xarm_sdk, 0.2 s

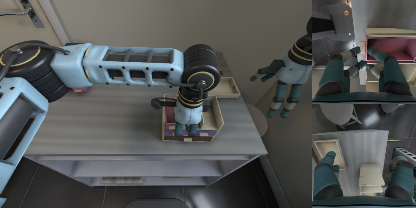R 427 -345 178, 0 0 -100, -100 5 0, 112, tips 19 -71 129, 19 71 129, -19 71 129, -19 -71 129. L 343 -81 126, 0 0 -100, 100 -4 0, 9, tips 19 11 130, 19 -14 130, -19 -3 129, -19 7 129. Base. Head 0 53. Camera 128 -2 526, 60 0 -80, 0 -100 0
right.set_servo_cartesian([426.7, -345.3, 177.7, -179.7, -0.1, -92.7])
right.set_gripper_position(850)
right.move_thumb(18.6, -70.8, 128.6)
right.move_index(18.6, 71.2, 128.8)
right.move_middle(-18.6, 70.7, 128.8)
right.move_ring(-18.6, -70.8, 128.8)
left.set_servo_cartesian([343.2, -80.6, 126.0, -179.8, -0.3, 87.5])
left.set_gripper_position(65)
left.move_thumb(19.0, 11.0, 130.2)
left.move_index(18.6, -13.8, 130.3)
left.move_middle(-18.6, -3.4, 128.9)
left.move_ring(-18.6, 7.1, 129.3)
base.move(0.0, 0.0, 0.0)
head.move(-0.1, 52.7)

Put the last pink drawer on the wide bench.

right.set_servo_cartesian([426.6, -345.5, 177.6, -179.7, -0.2, -92.7])
right.move_thumb(18.6, -71.2, 128.4)
right.move_index(18.6, 71.8, 128.1)
right.move_middle(-18.6, 70.8, 128.5)
right.move_ring(-18.6, -70.7, 128.9)
left.set_servo_cartesian([343.3, -80.6, 130.5, -179.8, -0.2, 87.5])
left.set_gripper_position(0)
left.move_thumb(18.9, -2.2, 123.9)
left.move_index(18.6, 8.0, 120.0)
left.move_middle(-18.6, 13.0, 118.9)
left.move_ring(-18.6, -10.2, 119.4)
base.move(-0.1, 0.1, 0.0)
